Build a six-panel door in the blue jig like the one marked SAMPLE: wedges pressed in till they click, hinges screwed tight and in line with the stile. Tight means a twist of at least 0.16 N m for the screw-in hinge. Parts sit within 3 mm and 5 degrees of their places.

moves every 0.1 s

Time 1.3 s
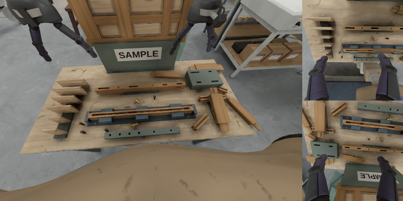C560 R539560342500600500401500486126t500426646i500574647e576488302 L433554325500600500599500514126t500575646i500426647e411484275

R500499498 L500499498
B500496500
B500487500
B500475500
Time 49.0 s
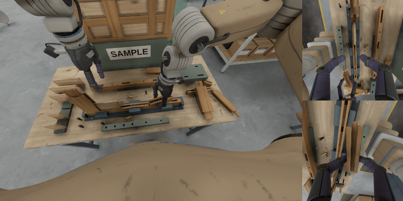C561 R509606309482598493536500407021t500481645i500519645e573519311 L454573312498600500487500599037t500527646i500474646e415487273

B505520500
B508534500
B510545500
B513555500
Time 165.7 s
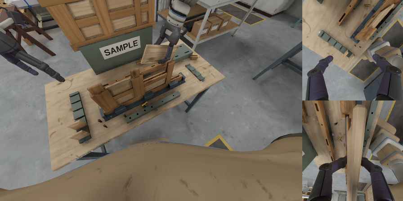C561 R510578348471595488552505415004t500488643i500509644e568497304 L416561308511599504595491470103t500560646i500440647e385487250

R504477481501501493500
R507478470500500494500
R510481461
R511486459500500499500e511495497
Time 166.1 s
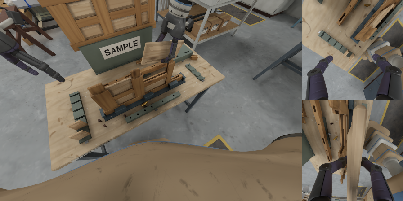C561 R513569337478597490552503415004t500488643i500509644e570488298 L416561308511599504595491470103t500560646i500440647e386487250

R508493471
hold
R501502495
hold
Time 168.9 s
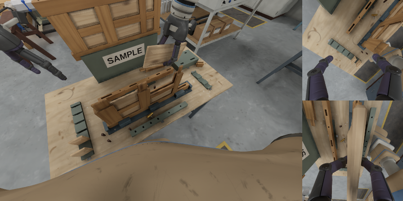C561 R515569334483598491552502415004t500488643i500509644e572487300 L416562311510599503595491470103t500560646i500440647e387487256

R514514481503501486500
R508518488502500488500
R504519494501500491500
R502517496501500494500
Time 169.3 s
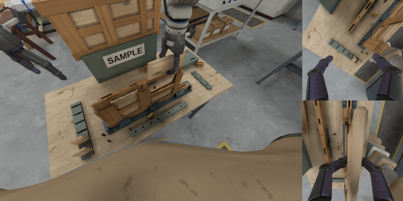C561 R518576330498600494551496414004t500488643i500509644e566486299 L416562312510599503595491470103t500560646i500440647e387487256

R502510497
R502504498500500499500
hold
hold
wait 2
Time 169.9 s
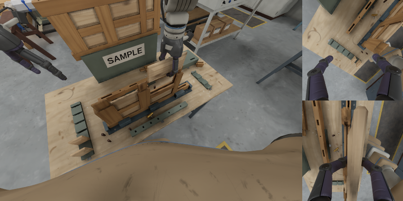C561 R518578330500600494551495414004t500488643i500509644e564487300 L416562312510599503595491470103t500560646i500440647e387487256

hold
R502498498
hold
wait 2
R500501501499501500500
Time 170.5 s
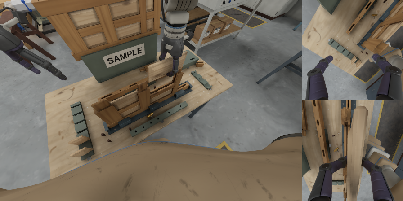C561 R518578330500600494551495414004t500488643i500509644e564487300 L416562312510599503595491470103t500560646i500440647e387487256

R498503504
R498504505498501500500
R498504504498500500500
R498503503
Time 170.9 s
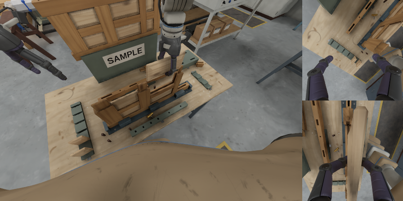C561 R517579332500600492550493414004t500488643i500509644e561489301 L416562312510599503595491470103t500560646i500440647e387487256

R499504501
R500505499
R501506499
R502504499
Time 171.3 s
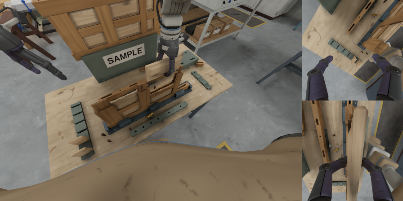C561 R516582333500600491551492414004t500488643i500509644e559491302 L416562312510599503595491470103t500560646i500440647e387487256

R503502499
R503502498
R502503498501500499500
R500503497501500498500
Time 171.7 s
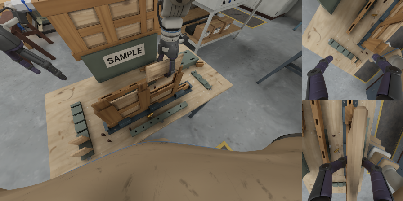C561 R517583333501600492551493414004t500488643i500509644e559492302 L416561312510599503595491470103t500560646i500440647e387487256

R500503497501500498500
R500505497501501498500
R501506498
R502507498
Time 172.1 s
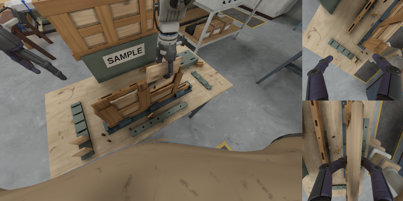C561 R516585333504600493550492414004t500489643i500509644e557493303 L416562312510599503595491470103t500560646i500440647e387487256

R502507498
R502514498
R501521498
R501524498e496524513
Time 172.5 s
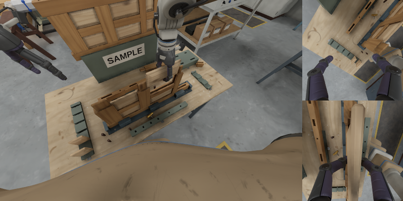C561 R516591333504600493550492414004t500489643i500509644e557496305 L416562312510599503595491470103t500560646i500440647e387487256

R501523498e496523512
R502517498
R502511498
R502508498
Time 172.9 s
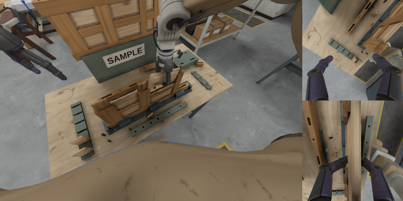C561 R516599333503600493550492414004t500489643i500509644e557502308 L416562312510599503595491470103t500560646i500440647e387487256

R502508499
hold
hold
hold
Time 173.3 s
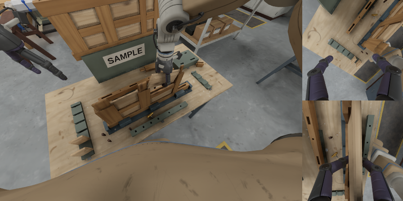C561 R516600333503600493550493414003t500490642i500509644e557503309 L416562312510599503595491470103t500560646i500440647e387487257

R504497499
R504490499
R503484499
R501481497
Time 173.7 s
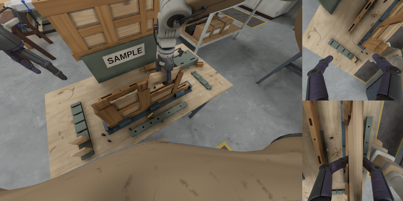C561 R516596333503600493550493414003t500489642i500509644e557500307 L416562312510599503595491470103t500560646i500440647e387487256

R501481497
R501481498
R501481498
R502481498
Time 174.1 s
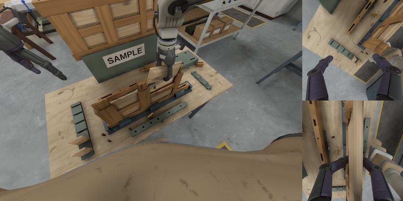C561 R516588333503600493550493414003t500489642i500509644e558496305 L416562312510599503595491470103t500560646i500440647e387487256

R502482498t500520490i500469480
R502484498
R502489498
hold
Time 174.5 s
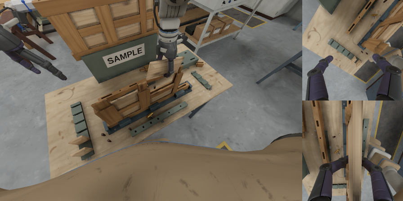C561 R516583333503600493550493414003t500489643i500509644e558493303 L416562312510599503595491470103t500560646i500440647e387487256

R502499498
hold
R503499496
R508498491497502498500
R513497487494504496500
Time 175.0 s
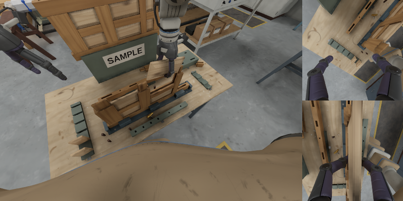C561 R517582332504600492549491413003t500489643i500509644e558492303 L416562312510599503595491470103t500560646i500440647e387487256

R510498490496503496500
R505499494498501498500
hold
hold
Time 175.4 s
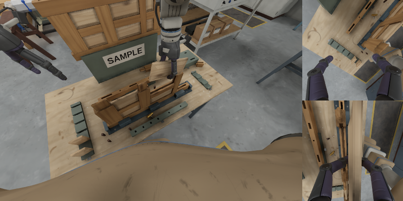C561 R519582330508599488546485413003t500489643i500509644e558492303 L416562312510599503595491470103t500560646i500440647e387487256

R500498497502500496500
R498497496505499492500
R495497495507499490500
R496497495506499490500
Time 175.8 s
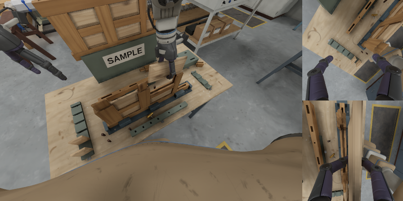C561 R518581329517598493546486412003t500489643i500509644e551491300 L416562312510599503595491470103t500560646i500440647e387487256

hold
R502499497501500498500
R503500498
hold
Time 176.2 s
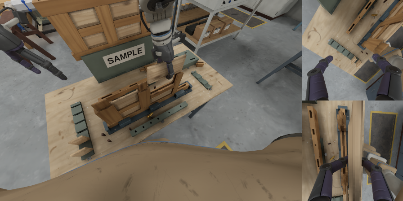C561 R518581329522597496545486412003t500489643i500509644e546491298 L416562312510599503595491470103t500560646i500440647e387487256

R501500499
R501500501
R500501504499500502500
R500501505498500503500
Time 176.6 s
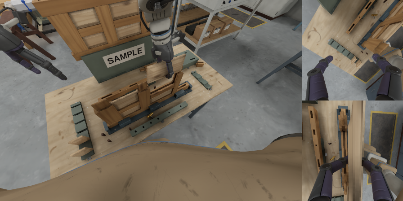C561 R517581330521598496546486412003t500489643i500509644e546492298 L416562312510599503595491470103t500560646i500440647e387487256

R501501505
R501501503
R499503501500500501500
R500505499e494514507
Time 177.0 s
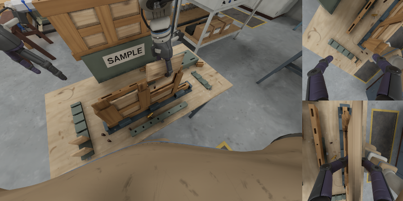C561 R516582333519598494546486412003t500489643i500509644e545493299 L416562312510599503595491470103t500560646i500440647e387487256

R501506498e495515508
R503505498
R504503498
R504502498501500499500
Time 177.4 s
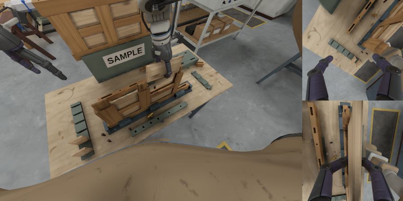C561 R516584333519598494546486412003t500489643i500509644e546496301 L416561312510599503595491470103t500560646i500440647e387487256

R502503498501500498500
R501503497501500498500
R501504497501500498500
R501505497
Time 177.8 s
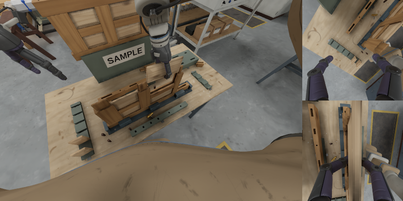C561 R516585333522598496546486412003t500489643i500509644e544497301 L416561312510599503595491470103t500560646i500440647e387487256

R502506497
R502507497
R502508497
R502514497
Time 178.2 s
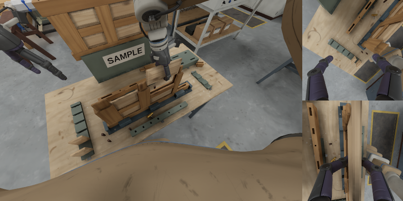C561 R516588333522597496546486412003t500489643i500509644e544498301 L416561312510599503595491470103t500560646i500440647e387487256

R502521497
R502524498
R502524498
R502518498e495520507
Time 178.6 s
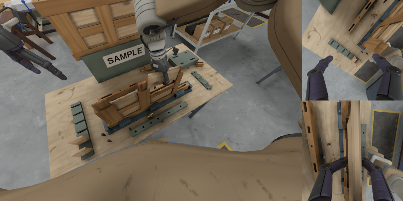C561 R516598333522597496546486412003t500489643i500509644e543504304 L416561312510599503595491470103t500560646i500440647e387487256

R502512498e496518506
R502509498
R504511498
hold
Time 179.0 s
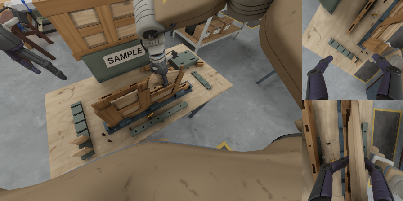C561 R516600333522598496546486412003t500491642i500510644e544507306 L416561312510599503595491470103t500560646i500440647e388487257

hold
hold
R504505498
R503503498
R502501498
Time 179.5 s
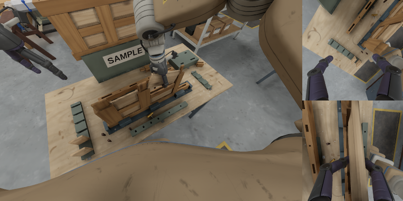C561 R516600333522598496546486412003t500491642i500510644e544507306 L416561312510599503595491470103t500560646i500440647e388487257

R502499498501500500500
hold
hold
R502499498
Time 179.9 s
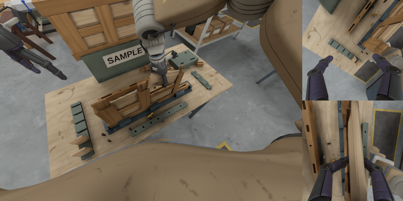C561 R515600333522598497546487412003t500490642i500510644e543507306 L416561312510599503595491470103t500560646i500440647e387487256

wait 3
Rt500518491i500469482
Rt500513494i500476487
Rt500509496i500482492
R504497498499500502500t500504498i500492497
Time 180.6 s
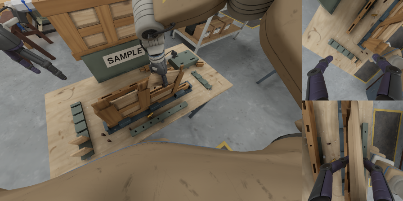C561 R515600333522598497546487412004t500490643i500510644e543507306 L416561312510599503595491470103t500560646i500440647e387487256

R505493500498500505500t500500499i500500499
R506490500497500509500t500498500i500502500
R506488500496500511500t500496500i500504500
R506486500495500514500t500497500
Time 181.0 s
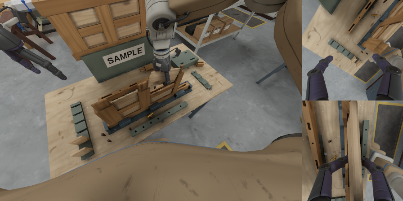C561 R516596333511599493548489413010t500486643i500513645e552504308 L416561312510599503595491470103t500560646i500440647e387487256

R507485500495499516500
R507485500494499518500i500500499
R507486500493499519500
R506488500493500519500t500502499i500497498
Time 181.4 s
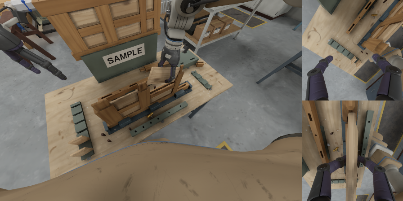C561 R517591334488598485551493414018t500483644i500517645e571503311 L416561312510599503595491470103t500560646i500440647e387487256

R505490500495500517500t500497502i500499500
R503493499497500510500t500507498i500484494
Rt500518493i500471486
R501499498499500501500t500525488i500466481
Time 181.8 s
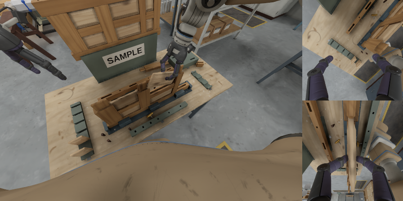C561 R518588334472594480552497414015t500483645i500514644e580506311 L415561311510599503595491470103t500560646i500440647e387487256

Ri500469482
Rt500525487i500468482
hold
R501499497i500467482
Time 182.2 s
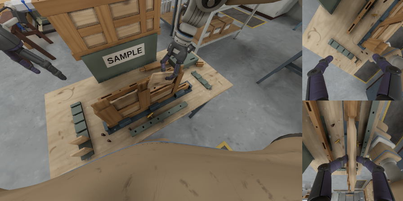C561 R518588334472594480552497414013t500484644i500514644e581506311 L416561311510599503595491470103t500560646i500440647e387487256

hold
hold
R501496498502498501500
R501493497503496502500
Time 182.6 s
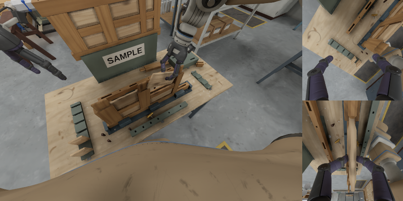C561 R518587334472594480553498415013t500484644i500514645e581505311 L416561311510599503595491470103t500560646i500440647e387487256

R500487497
R500483497501498501500
R499480497501499499500
R500480496502500497500
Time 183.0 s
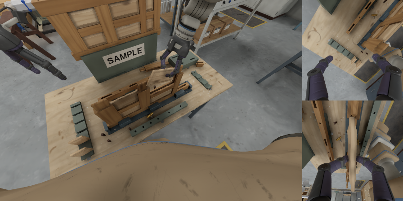C561 R517581334472594481556500417013t500484644i500514645e581502309 L416561311510599503595491470103t500560646i500440647e387487256

R500478495504500494500
R500478494505500491500
R500484494507501488500
R501492494508503486500
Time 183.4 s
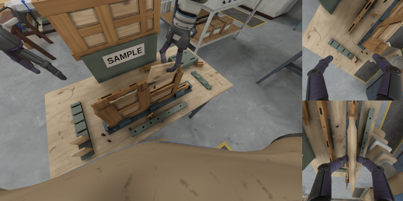C561 R517573333483598489555500416013t500484644i500514645e575494305 L416561311510599503595491470103t500560646i500440647e387487256

R503500494509504485500
R504504494509505485500
R503508495506503490500
R502511496503501495500
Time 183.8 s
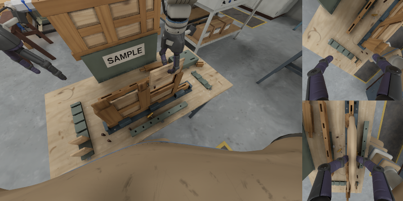C561 R518575332501600501550500414013t500484644i500514645e566490303 L416561312510599503595491470103t500560646i500440647e387487256

R502508498
R502503498
hold
hold
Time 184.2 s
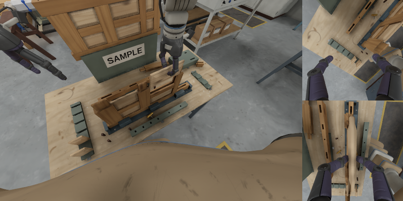C561 R519577332502600501550500414013t500484644i500514645e565491303 L416561312510599503595491470103t500560646i500440647e387487256

R499500501500502499500
R498501504499503499500
R497502505499503499500
R497501504499503499500
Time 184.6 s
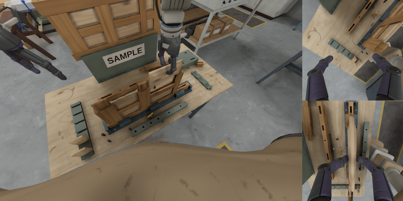C561 R517578334504600500547498412013t500484644i500514645e562492303 L416561312510599503595491470103t500560646i500440647e387487256

R498502503t500525487i500468483
R499503501500501500500
R500502499
Ri500467482
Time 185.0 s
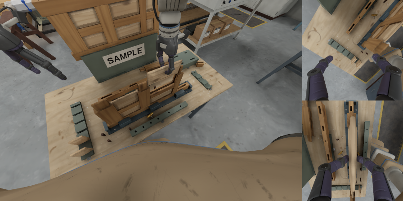C561 R516579335505600500546498411013t500485644i500515645e559493304 L416561312510599503595491470103t500560646i500440647e387487256

hold
hold
R501499499499500500500
R501499499497500499500
R501501499497500498500
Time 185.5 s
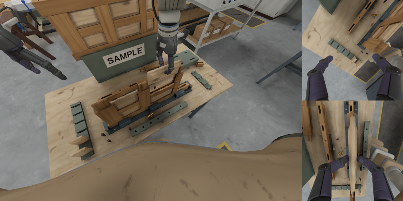C561 R516578335505600498546496411013t500485644i500515645e557494304 L416561312510599503595491470103t500560646i500440647e387487256

R501503498
R502504498
R503504498
R504503498
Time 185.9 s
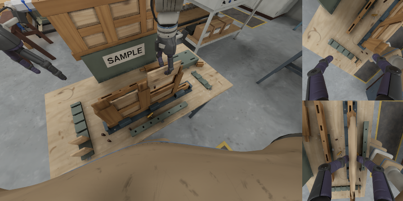C561 R516580335506600497546494411013t500485644i500515645e556495304 L416561312510599503595491470103t500560646i500440647e387487256

R503502498
R502502497501500499500
R501503497501500498500
R500504497501500498500
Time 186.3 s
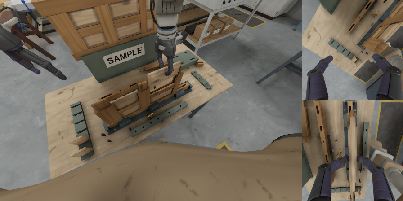C561 R516581335508600498546494411013t500485644i500515645e555495304 L416561312510599503595491470103t500560646i500440647e387487256

R500505497
R501505497
R502505498
R502505498
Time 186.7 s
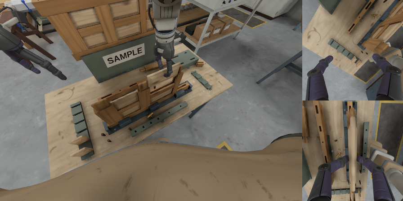C561 R516583335509600498546494411013t500485644i500515645e555497305 L416561312510599503595491470103t500560646i500440647e387487256

R502505498
hold
R502501498
hold
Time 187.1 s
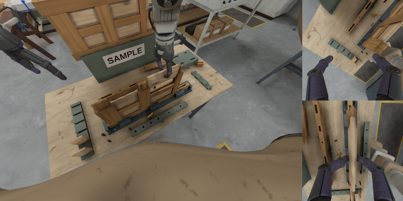C561 R516585335509600498546494411013t500485644i500515645e555497305 L416561312510599503595491470103t500560646i500440647e387487256

hold
R502509497500500499500
R502520497
R501525497501500499500
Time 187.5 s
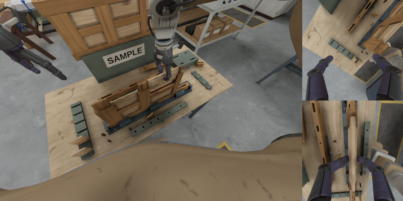C561 R516590335510599498546493411013t500485644i500515645e554500306 L416561312510599503595491470103t500560646i500440647e387487256

R501523497
R502517498
R502512498
R502508498
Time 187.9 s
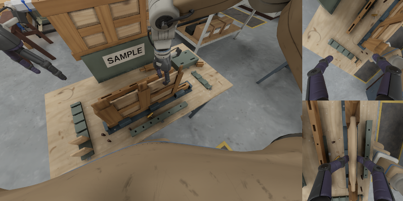C561 R516597335510599499546494411013t500485644i500515645e553504308 L416561312510599503595491470103t500560646i500440647e387487256

R502507498
hold
hold
hold
Rt500519491i500474488
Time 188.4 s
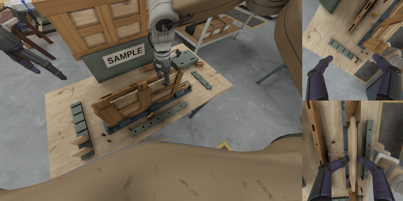C561 R516599335510599499546494411013t500485644i500515645e553506309 L416561312510599503595491470103t500560646i500440647e387487256

Rt500507497i500490497
Rt500499500i500501500
Rt500497500i500503500
Rt500495500i500504500
